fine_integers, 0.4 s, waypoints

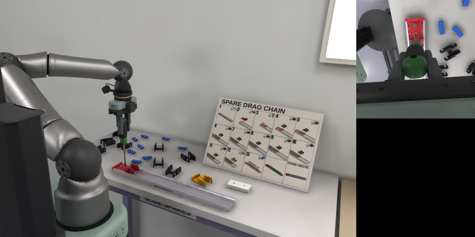R 379 120 185, 0 0 -100, 100 0 0, 32. Base. Camera -469 -567 603, 83 45 -32, 48 -88 2
37900,11969,18533,-22212,-22179,-49,3153,0,0,0

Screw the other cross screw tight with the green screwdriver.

38026,11872,18482,-12788,-28658,-5,2234,1,20,4
